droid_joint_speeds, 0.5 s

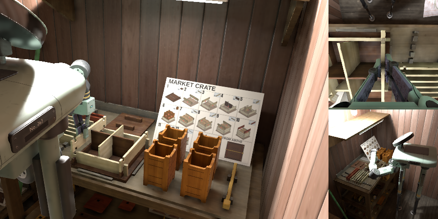R joints -71 105 58 137 56 99 115, 493 -15 121, 0 0 -100, 15 99 0, 8. Torso joints 601. Base. Camera -379 -470 663, 90 15 -41, 19 -98 6

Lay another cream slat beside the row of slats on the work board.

[-0.01, 0.03, -0.09, -0.07, -0.08, 0.07, 0.03, 1.00, 0.000, 0.000, 0.000, 0.000]
